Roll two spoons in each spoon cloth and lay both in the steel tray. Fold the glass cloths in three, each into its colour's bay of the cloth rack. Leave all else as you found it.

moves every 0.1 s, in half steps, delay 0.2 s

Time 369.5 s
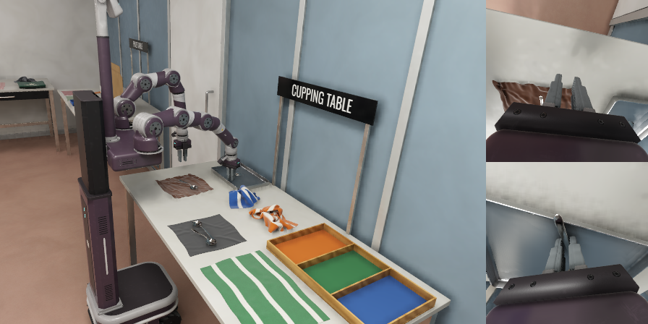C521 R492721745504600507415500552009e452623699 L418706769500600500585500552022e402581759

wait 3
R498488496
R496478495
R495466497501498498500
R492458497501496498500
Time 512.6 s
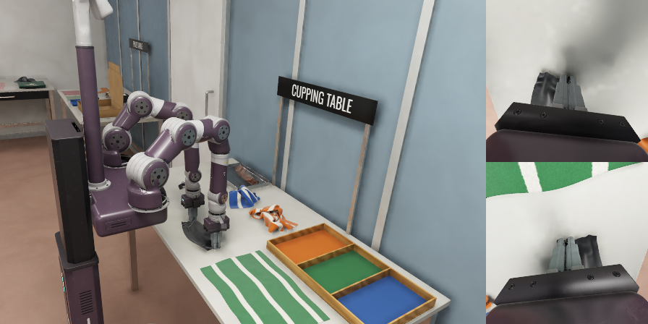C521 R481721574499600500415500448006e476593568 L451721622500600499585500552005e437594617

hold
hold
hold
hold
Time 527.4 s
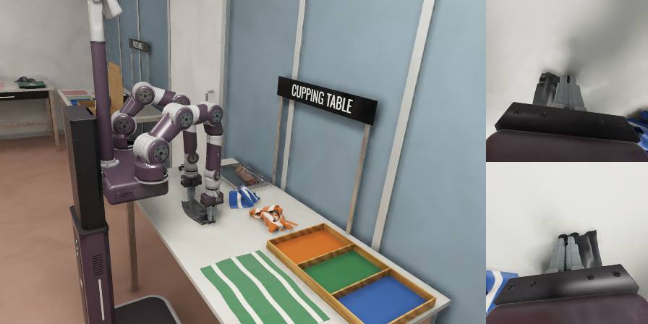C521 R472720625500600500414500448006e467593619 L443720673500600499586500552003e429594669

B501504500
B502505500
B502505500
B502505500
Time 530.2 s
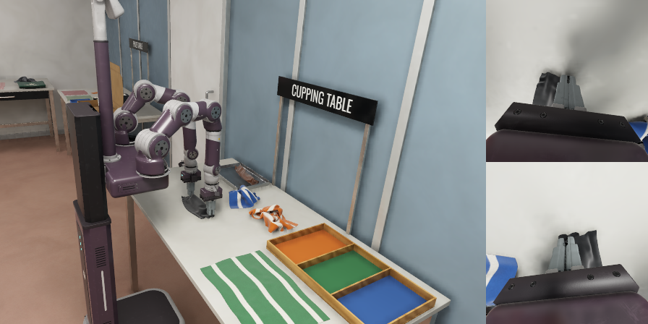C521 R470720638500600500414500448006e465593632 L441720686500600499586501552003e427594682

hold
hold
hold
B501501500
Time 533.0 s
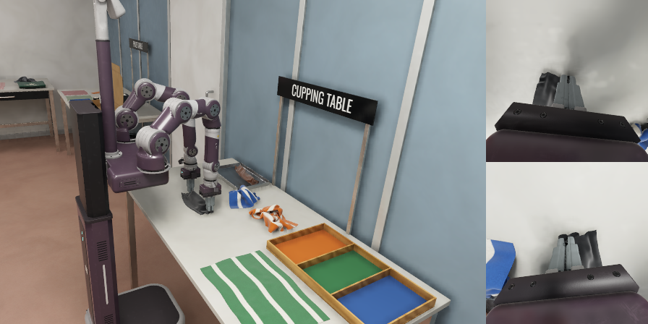C521 R469720649500600500414500448006e463593643 L439720697500600499586501552003e425594692

B502504500
B502504500
B502504500
B501504500
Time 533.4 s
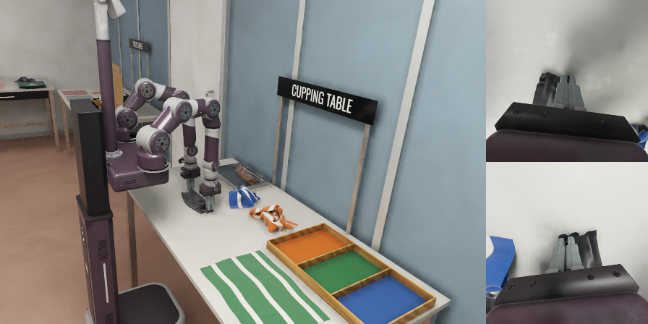C521 R468720651500600500414500448006e463593645 L439720699500600499586501552003e425594694

B501504500
B501504500
B501503500
B501502500
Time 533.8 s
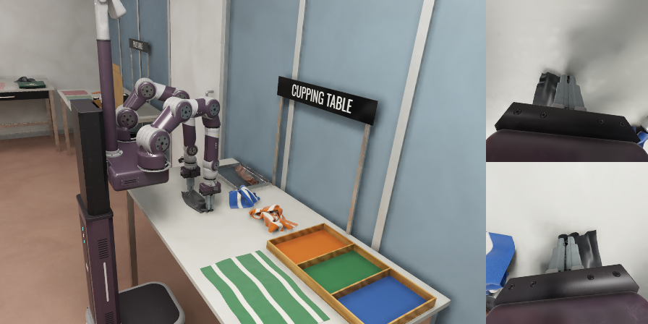C521 R468720653500600500414500448006e462593647 L438720701500600499586500552003e425594696

B501502500
B501502500
B501502500
hold
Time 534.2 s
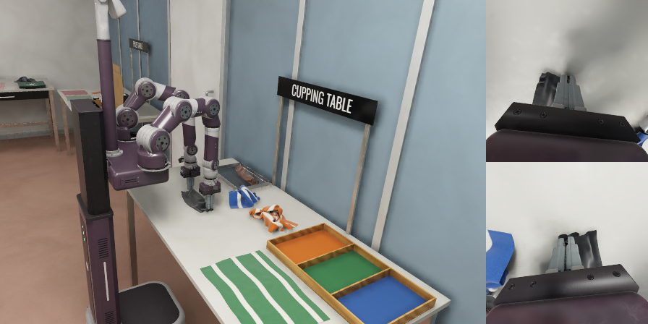C521 R468720653500600500414500448006e462593648 L438720702500600499586501552003e425594697

B501501500
hold
hold
hold
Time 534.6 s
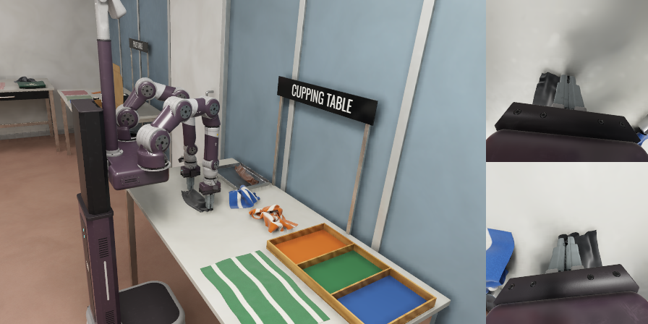C521 R468720654500600500414500448006e462593648 L438720702500600499586501552003e425594698

B500501500
hold
B500501500
B501502500
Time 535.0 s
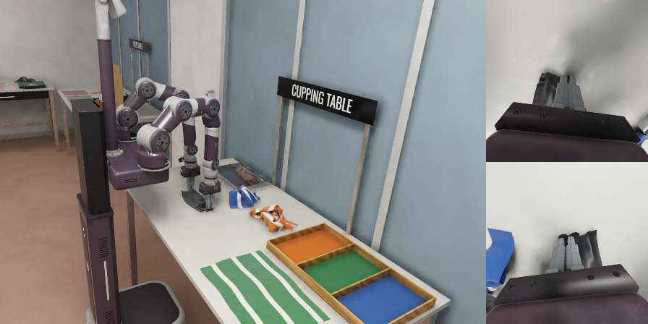C521 R468720654500600500414500448006e462593648 L438720703500600499586500552003e424594698

hold
B501502500
B501503500
B501503500
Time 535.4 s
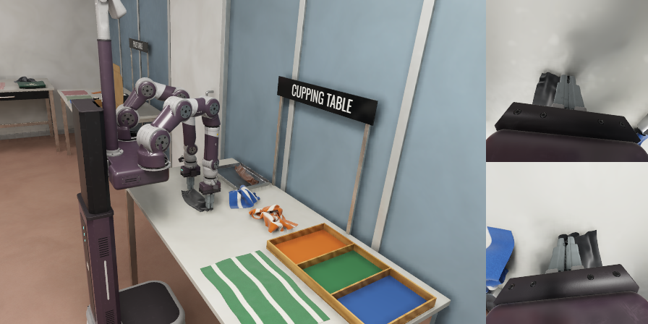C521 R468720655500600500414500448006e462593649 L438720703500600499586501552003e424594699

B501503500
B501503500
B501503500
B502504500
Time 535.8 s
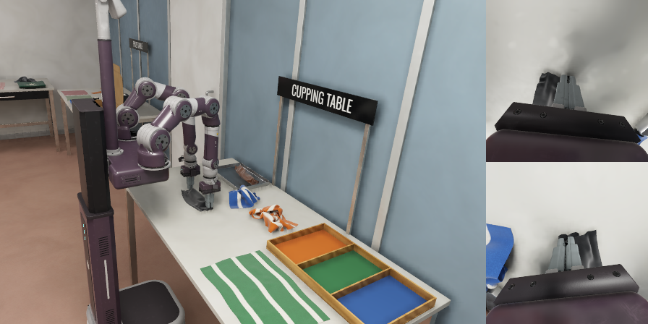C521 R467720657500600500414500448006e462593651 L438720705500600499586501552003e424594700

B502504500
B502504500
B502505500
B502505500
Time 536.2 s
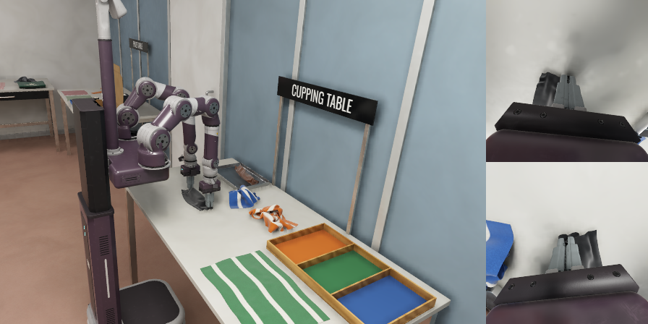C521 R467720659500600500414500448006e462593653 L437720707500600499586501552003e424594702

B502505500
B502505500
B502505500
B502505500
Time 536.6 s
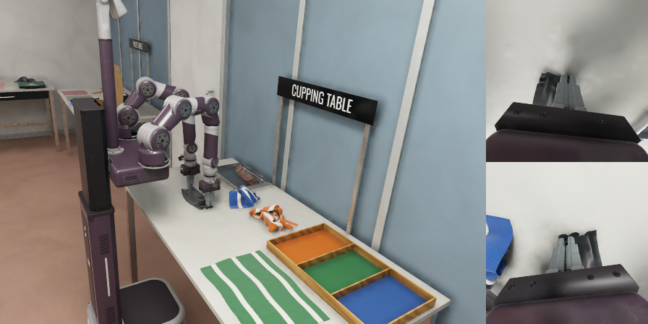C521 R467720661500600500414500448006e461593655 L437720709500600499586501552003e423594704

B502505500
B502504500
B502504500
B502505500
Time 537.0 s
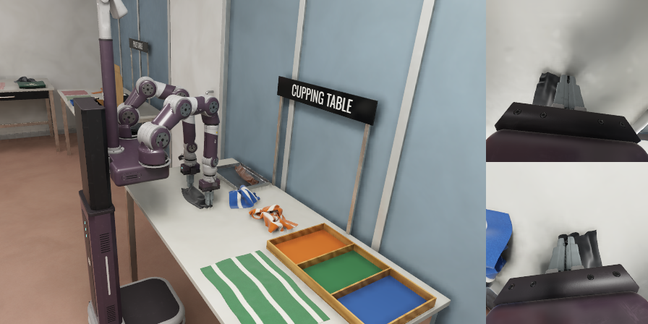C521 R466720663500600500414500448006e461593657 L437720711500600499586501552003e423594707

B502505500
B501505500
B501505500
B502504500
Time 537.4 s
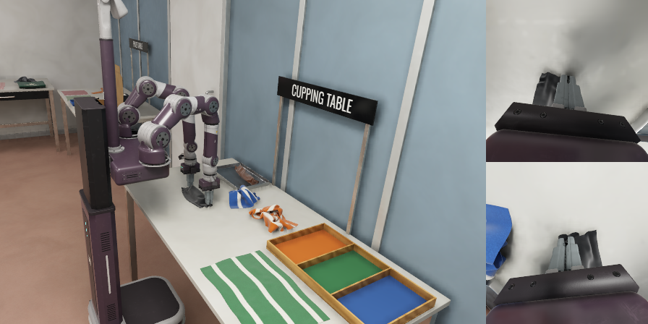C521 R466720665499600500414500448006e460593659 L436720714500600499586501552003e423594709

B502504500
B502504500
B502504500
B501503500
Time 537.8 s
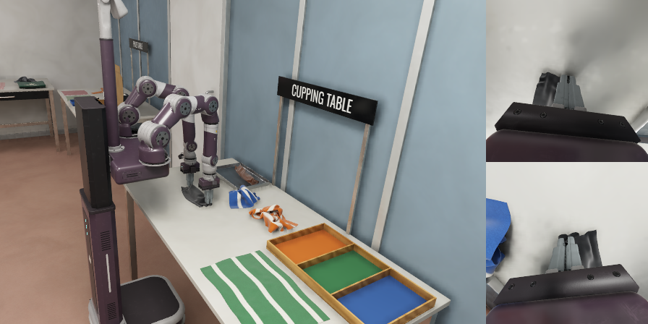C521 R466720667500600500414500448006e460593662 L436720716500600499586501552003e422594711

B501503500
B501503500
B501503500
hold
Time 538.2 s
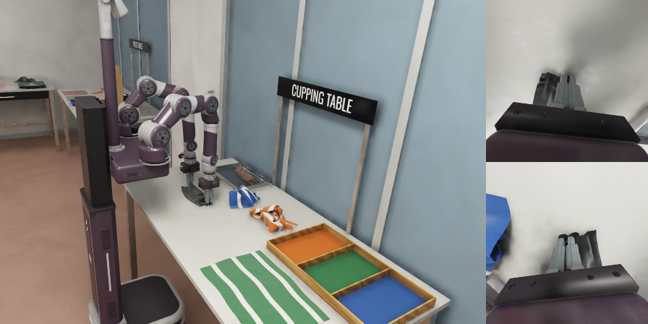C521 R465720669500600500414500448006e460593663 L436720717500600499586500552003e422594712

B501502500
hold
B501501500
hold
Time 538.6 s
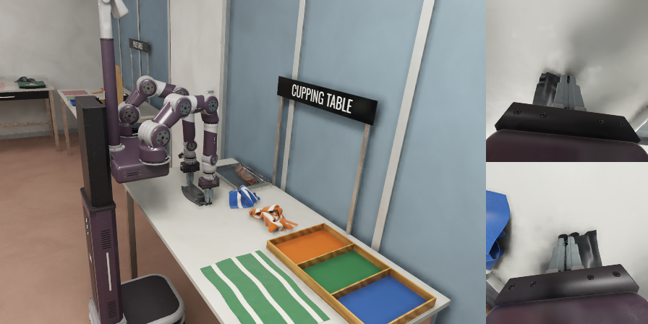C521 R465720670500600500414500448006e460593664 L436720718500600499586501552003e422594713

hold
B500501500
hold
hold
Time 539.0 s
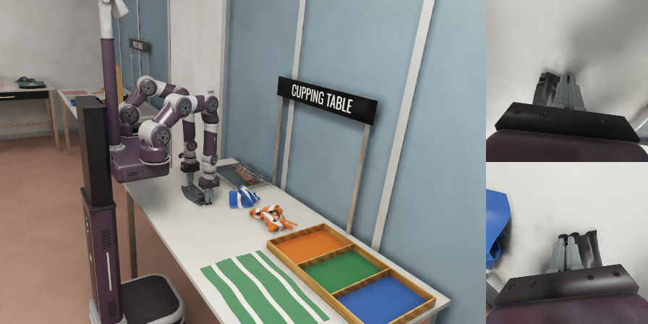C521 R465720670499600500414500448006e460593664 L436720718500600499586501552003e422594714

hold
B500501500
B501502500
B501502500
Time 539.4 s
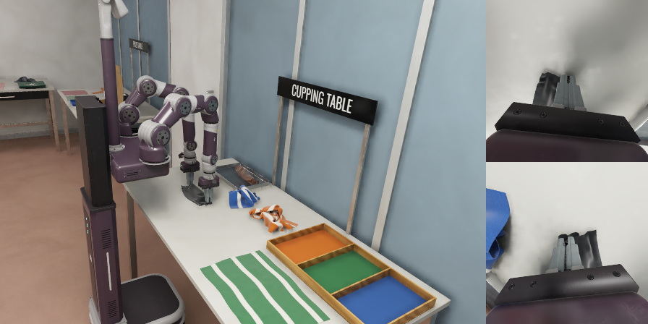C521 R465720670500600500414500448006e460593665 L435720719500600499586501552003e422594714

B501503500
hold
B501503500
B502503500
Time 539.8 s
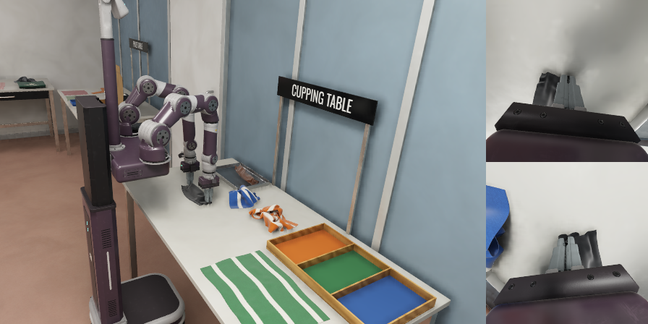C521 R465720672500600500414500448006e459593666 L435720720500600499586501552003e422594715

B502503500
B501504500
B501504500
B502504500
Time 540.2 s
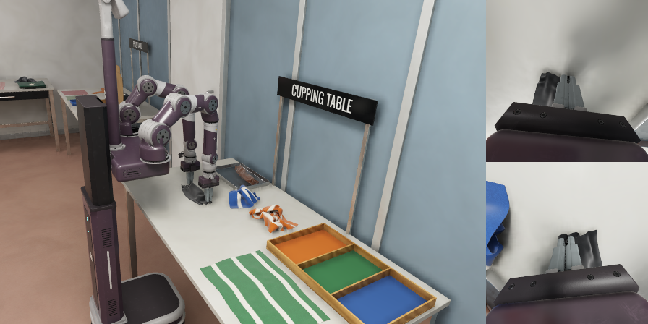C521 R465720673499600500414499448006e459593667 L435720721500600499586501552003e421594717

B502505500
B502505500
B502504500
B502504500
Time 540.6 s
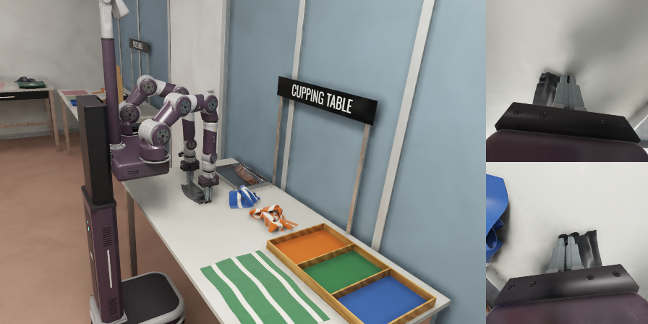C521 R464720675500600500414500448006e459593669 L435720724500600499586501552003e421594719

B502505500
B502505500
B502505500
B502505500
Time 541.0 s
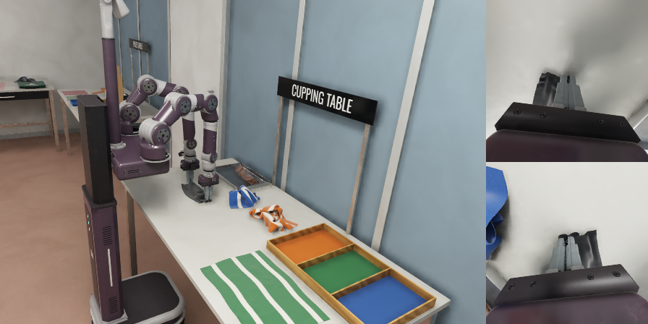C521 R464720677500600500414500448006e459593672 L434720726500600499586500552003e421594721

B502505499
B502505500
B502505500
B502505500
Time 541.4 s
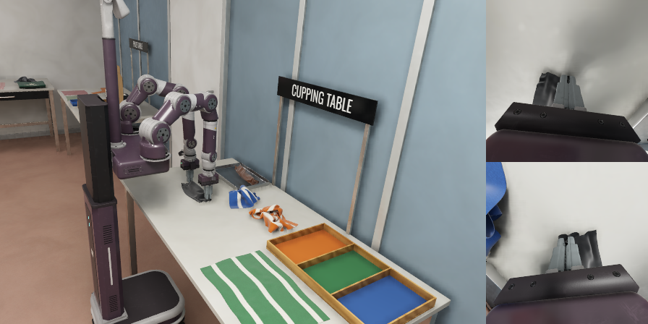C521 R464720680500600500414500448006e458593674 L434720728500600499586501552003e420594723

B502505500
B501504500
B501504500
B502504500
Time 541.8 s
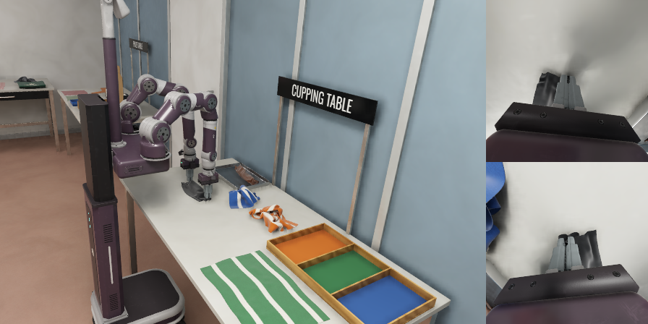C521 R463720682500600500414500448006e458593676 L434720730500600499586501551003e420594726

B502504500
B501504500
B501503500
B502503500
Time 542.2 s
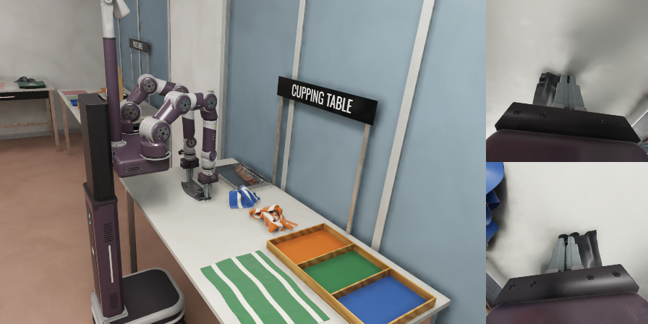C521 R463720684499600500414500448006e457593678 L433720732500600499586501551003e420594727

B502503500
B501503500
hold
B501502500
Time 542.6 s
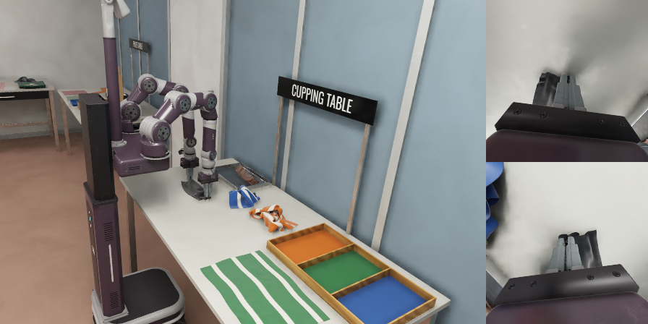C521 R463720685499600500414500448006e457593679 L433720734500600499586501551003e420594729

hold
B500501500
hold
hold
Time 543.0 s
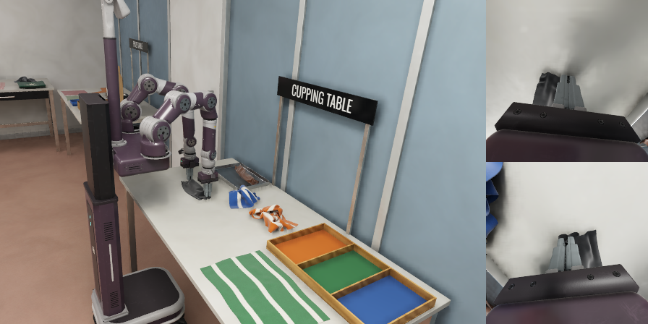C521 R463720686500600500414500448006e457593680 L433720734500600499586501551003e419594730

hold
B500501500
hold
B501501500
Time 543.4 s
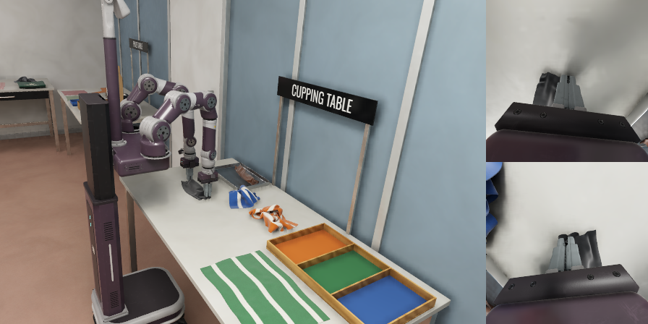C521 R462720686500600500414500448006e457593680 L433720734500600499586500551003e419594730

B501501500
B501502500
B501502500
B501503500
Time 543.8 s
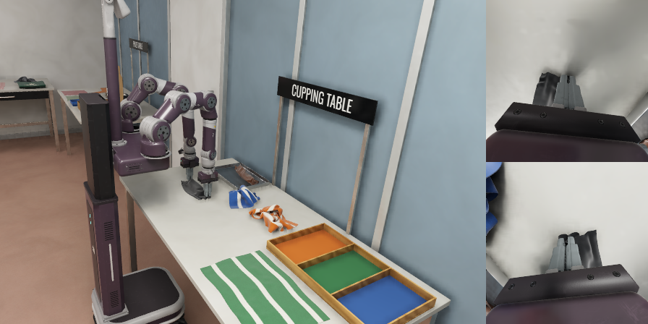C521 R463720687499600500414500448006e457593681 L433720735500600499586501552003e419594730

B501503500
B501503500
B501503500
B502504500
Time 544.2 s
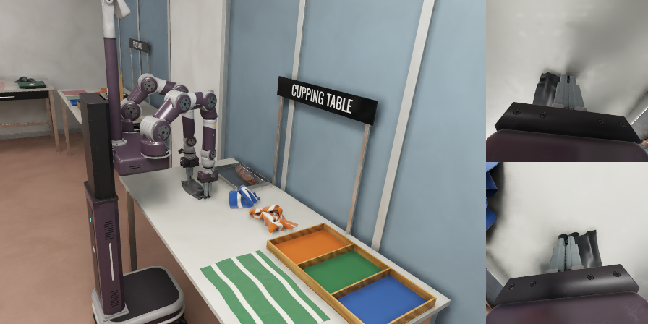C521 R462720688500600500414500448006e457593682 L433720736500600499586501551003e419594732

B502504500
B502504500
B502504500
B502505500
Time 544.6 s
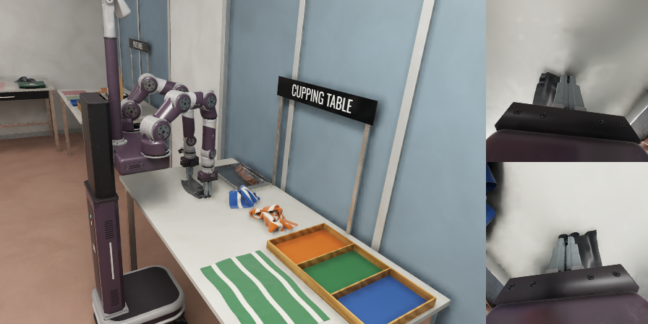C521 R462720690500600500414500448006e457593684 L432720738500600499586501551003e419594734

B501505500
B502505500
B502505500
B502505500
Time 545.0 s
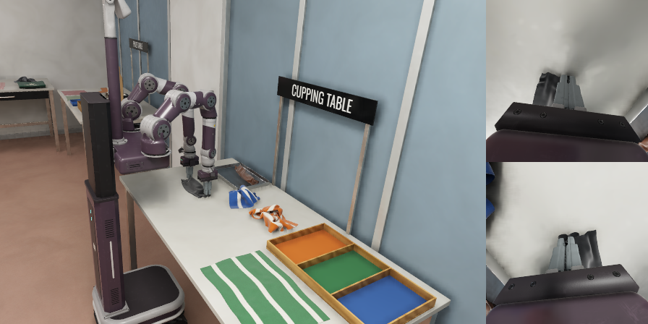C521 R461720692500600500414500448006e456593686 L432720740500600499586500551003e418594736

B502505500
B502505500
B502504500
B502504500
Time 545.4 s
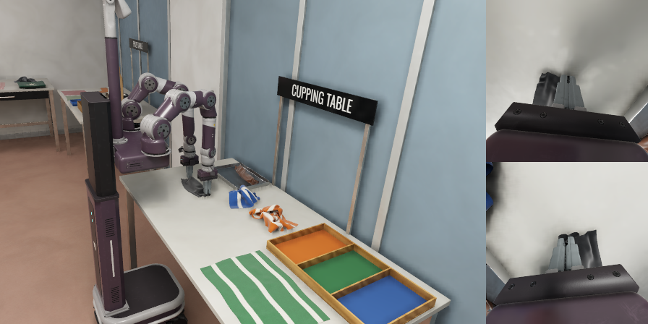C521 R461720695500600500414500448006e456593689 L432720743500600499586501551003e418594738

B502505500
B502505500
B502504500
B501504500
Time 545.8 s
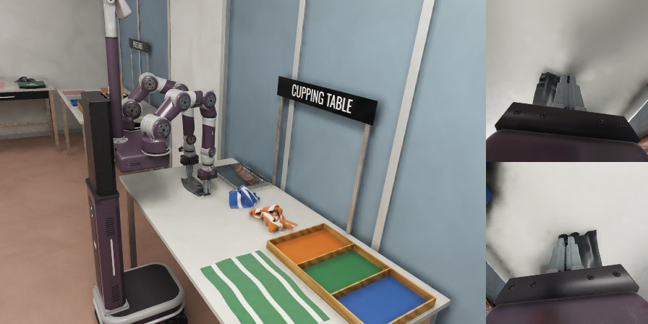C521 R461720697500600500414500448006e455593691 L431720745500600499586501551003e418594740

B501504500
B502504500
B502503500
B501503500
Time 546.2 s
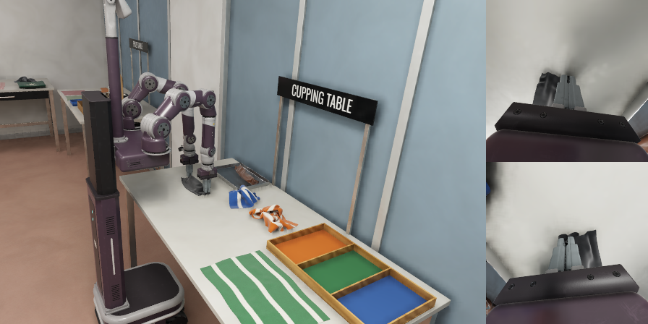C521 R460720699500600500414500448006e455593693 L431720747500600499586500551003e417594742

B501503500
B501503500
hold
B501502500
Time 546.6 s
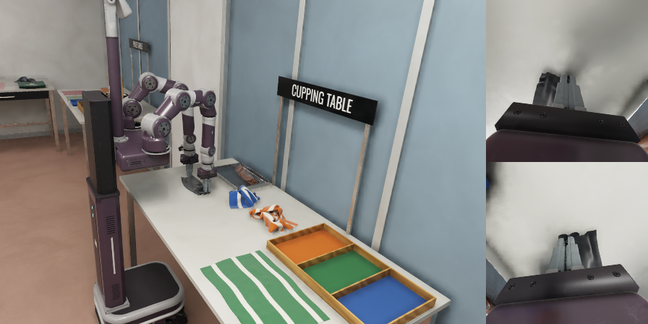C521 R460720700500600500414500448006e455593694 L431720748500600499586500551003e417594744

hold
hold
hold
hold
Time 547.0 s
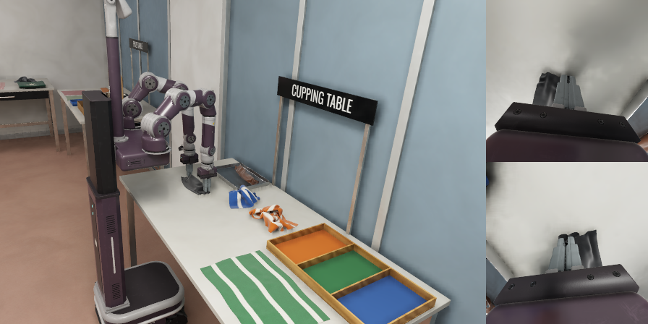C521 R460720701500600500414500448006e455593695 L431720749500600499586501551003e417594744

hold
hold
hold
hold
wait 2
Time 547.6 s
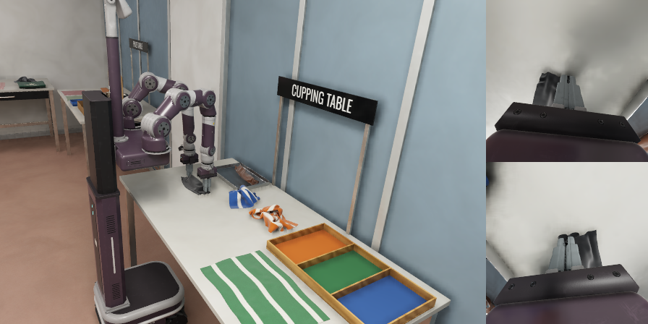C521 R460720701500600500414500448006e455593695 L431720749500600499586501551003e417594744

R497498498500500500514
R497496498500500500534
R497494498
R496496495501500498510
R496502495
R497508498
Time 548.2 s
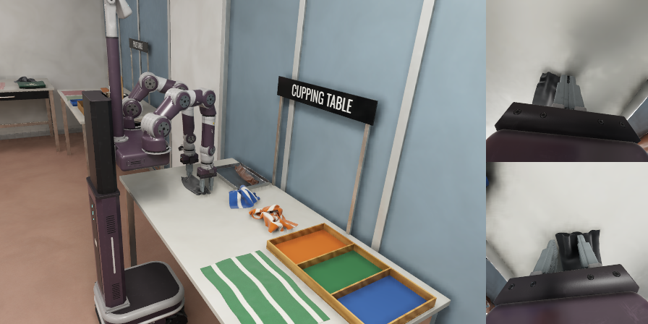C521 R460719700499600500414500448050e455592694 L431720749500600499586501551003e417594744

R497512498
R498512499
R498510499
R498508499
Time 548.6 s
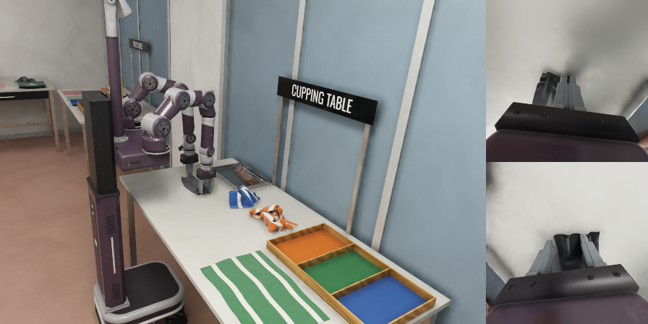C521 R459722700500600500414500448050e455595694 L431720749500600499586500551003e417594744

R498506499
R498506499
hold
R498506499500500500492
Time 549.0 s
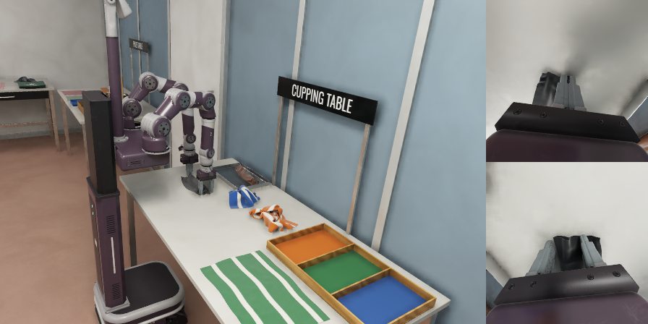C521 R459723700500600500414500448050e455596695 L431720749500600499586500551003e417594744

hold
hold
R500506500501500498497
R500506500501500498490e485508487
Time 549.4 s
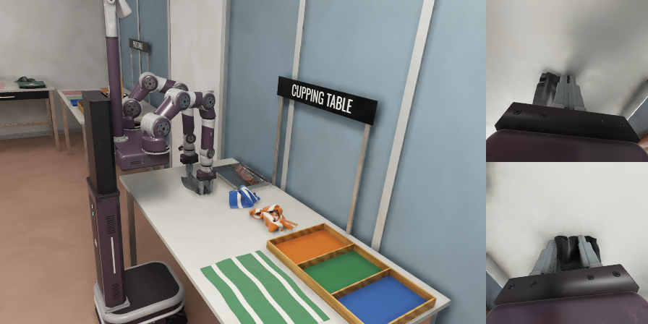C521 R459723700499600499414499448042e455596695 L431720749500600499586500551003e417594744

Re485508487
R500506500501500498509
Re487508487
Re487508487
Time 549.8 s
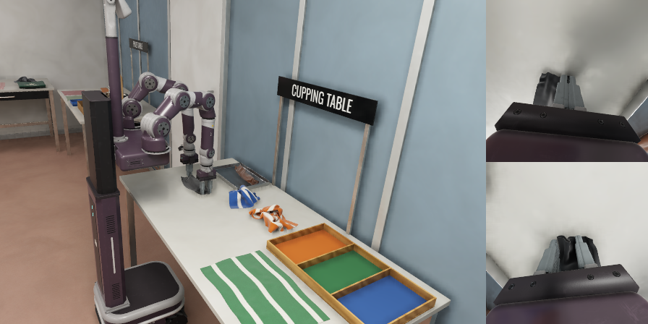C521 R459723700499600499415499448033e455596695 L431720749500600499586500551003e417594744

Re487510487
R497506498501500498490
R497506498501500498490e487508487
Re487508487
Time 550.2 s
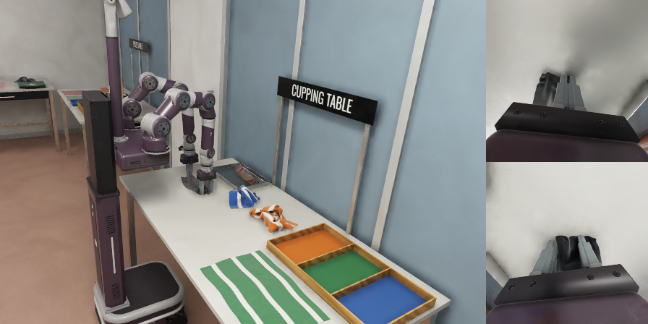C521 R460723700500600500415499448042e455596695 L431720749500600499586500551003e417594744

Re487508487
R500506500500500500492
hold
R497506501501500498490
